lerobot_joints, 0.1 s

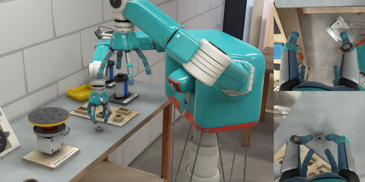R joints 69 55 -75 113 -101 81 -66, 406 -204 56, 0 0 -100, 75 -67 0, 48, tips 0 -31 123, 30 0 123, 0 30 123, -30 0 123. L joints 104 68 -59 94 -65 115 -34, 418 276 418, 0 0 -100, 0 -100 0, 126, tips 0 73 123, 73 0 123, 0 -73 123, -73 0 123. Torso joints 452. Base. Camera 701 1379 801, -26 -90 -36, -96 28 1
{"right_j1.pos": 68.6, "right_j2.pos": 54.6, "right_j3.pos": -75.1, "right_j4.pos": 112.9, "right_j5.pos": -100.9, "right_j6.pos": 81.1, "right_j7.pos": -66.0, "right_grip.pos": 38, "right_thumb_x.pos": 0.0, "right_thumb_y.pos": -31.0, "right_thumb_z.pos": 122.8, "right_index_x.pos": 30.4, "right_index_y.pos": 0.0, "right_index_z.pos": 123.1, "right_middle_x.pos": 0.0, "right_middle_y.pos": 30.3, "right_middle_z.pos": 122.7, "right_ring_x.pos": -30.4, "right_ring_y.pos": 0.0, "right_ring_z.pos": 123.4, "left_j1.pos": 103.5, "left_j2.pos": 68.4, "left_j3.pos": -59.4, "left_j4.pos": 93.7, "left_j5.pos": -64.7, "left_j6.pos": 115.3, "left_j7.pos": -33.7, "left_grip.pos": 100, "left_thumb_x.pos": 0.0, "left_thumb_y.pos": 72.7, "left_thumb_z.pos": 123.1, "left_index_x.pos": 72.8, "left_index_y.pos": 0.0, "left_index_z.pos": 123.1, "left_middle_x.pos": 0.0, "left_middle_y.pos": -72.8, "left_middle_z.pos": 123.1, "left_ring_x.pos": -72.8, "left_ring_y.pos": 0.0, "left_ring_z.pos": 123.1, "t1.pos": 452.5, "forward.pos": 0.0, "left.pos": 0.0, "turn_left.pos": 0.0}

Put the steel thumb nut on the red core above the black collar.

{"right_j1.pos": 68.4, "right_j2.pos": 54.5, "right_j3.pos": -75.2, "right_j4.pos": 112.7, "right_j5.pos": -101.3, "right_j6.pos": 80.9, "right_j7.pos": -66.0, "right_grip.pos": 38, "right_thumb_x.pos": 0.0, "right_thumb_y.pos": -31.2, "right_thumb_z.pos": 122.6, "right_index_x.pos": 29.7, "right_index_y.pos": 0.0, "right_index_z.pos": 122.2, "right_middle_x.pos": 0.0, "right_middle_y.pos": 29.9, "right_middle_z.pos": 122.5, "right_ring_x.pos": -31.0, "right_ring_y.pos": 0.0, "right_ring_z.pos": 123.2, "left_j1.pos": 103.5, "left_j2.pos": 68.4, "left_j3.pos": -59.4, "left_j4.pos": 93.7, "left_j5.pos": -64.7, "left_j6.pos": 115.3, "left_j7.pos": -33.7, "left_grip.pos": 100, "left_thumb_x.pos": 0.0, "left_thumb_y.pos": 72.7, "left_thumb_z.pos": 123.1, "left_index_x.pos": 72.8, "left_index_y.pos": 0.0, "left_index_z.pos": 123.1, "left_middle_x.pos": 0.0, "left_middle_y.pos": -72.8, "left_middle_z.pos": 123.1, "left_ring_x.pos": -72.8, "left_ring_y.pos": 0.0, "left_ring_z.pos": 123.1, "t1.pos": 452.5, "forward.pos": 0.1, "left.pos": 0.0, "turn_left.pos": 0.0}
